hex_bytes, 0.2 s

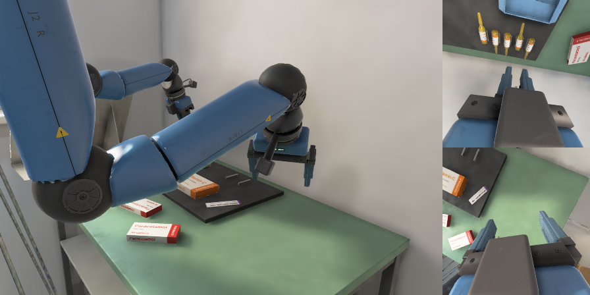R 127 239 636, 15 84 52, 96 0 -27, 94. L -115 267 1187, 29 93 24, -63 -1 77, 21. Base. Camera 405, 1 28 96, 100 -2 0

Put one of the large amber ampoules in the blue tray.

7957FF8AA8008008000008477FF8BA800800800C74800800800
